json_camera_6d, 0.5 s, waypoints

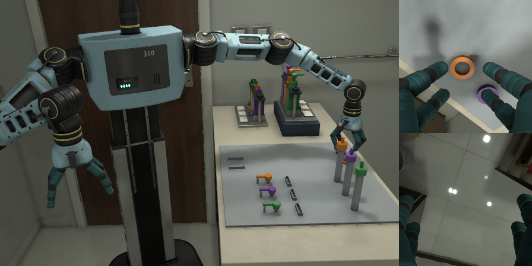R -278 137 849, 4 90 43, 94 -18 30, 112, tips 19 -66 131, 19 66 131, -19 66 131, -19 -66 131. L 546 53 1352, 3 90 43, -71 -28 65, 38, tips 18 27 131, 19 -27 131, -19 -27 131, -19 27 131. Base. Camera 720, -4 -90 -43
{"right": {"position": [-0.278, 0.137, 0.849], "rotation": [-0.350, -0.386, 0.854, 0.936, -0.185, 0.300], "gripper": 0.112, "thumb": [0.019, -0.066, 0.131], "index": [0.019, 0.066, 0.131], "middle": [-0.019, 0.066, 0.131], "ring": [-0.019, -0.066, 0.131]}, "left": {"position": [0.546, 0.053, 1.352], "rotation": [-0.708, 0.321, -0.629, -0.705, -0.281, 0.651], "gripper": 0.038, "thumb": [0.018, 0.027, 0.131], "index": [0.019, -0.027, 0.131], "middle": [-0.019, -0.027, 0.131], "ring": [-0.019, 0.027, 0.131]}, "base": [0.000, 0.000, 0.000]}

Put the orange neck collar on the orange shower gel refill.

{"right": {"position": [-0.278, 0.137, 0.849], "rotation": [-0.350, -0.386, 0.853, 0.936, -0.186, 0.299], "gripper": 0.112, "thumb": [0.019, -0.066, 0.131], "index": [0.019, 0.066, 0.131], "middle": [-0.019, 0.066, 0.131], "ring": [-0.019, -0.066, 0.131]}, "left": {"position": [0.554, 0.098, 1.374], "rotation": [-0.712, 0.329, -0.620, -0.701, -0.277, 0.658], "gripper": 0.038, "thumb": [0.018, 0.027, 0.131], "index": [0.019, -0.027, 0.131], "middle": [-0.019, -0.027, 0.131], "ring": [-0.019, 0.028, 0.130]}, "base": [0.000, 0.000, 0.000]}
